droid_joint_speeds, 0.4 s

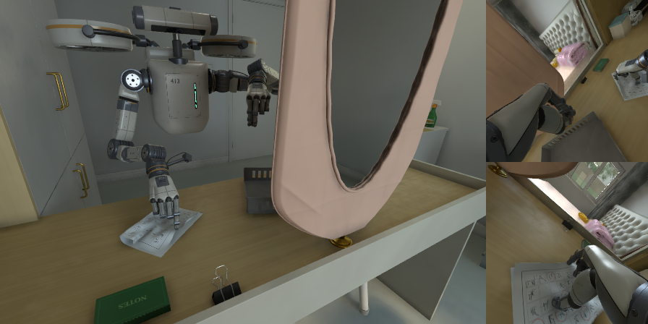R joints 5 19 -20 106 0 -58 26, 484 -147 24, 22 1 -98, 98 2 22, 50, tips 15 0 124, 15 88 125, 6 43 75, -10 40 66, -22 39 59. L joints 76 72 -62 132 70 -62 35, 421 146 285, 19 -11 -98, -86 46 -22, 0, tips 14 -42 123, 24 -48 125, 6 -50 125, -10 -41 60, -21 -40 54. Torso joints 562. Camera 1089 -229 438, -83 43 -36, 45 89 2

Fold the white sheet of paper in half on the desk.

[0.26, -0.03, -0.03, -0.19, 0.22, -0.31, -0.11, 0.34, 0.001, -0.006, -0.001, 0.000, 0.010, 0.000, 0.000, 0.000, 0.000, 0.000, 0.000, 0.000, 0.000, 0.000, 0.000, 0.00, 0.00, 0.00, 0.00, 0.00, 0.00, 0.00, 1.00, 0.000, 0.000, 0.000, 0.000, 0.000, 0.000, 0.000, 0.000, 0.000, 0.000, 0.000, 0.000, 0.000, 0.000, 0.000, 0.000]
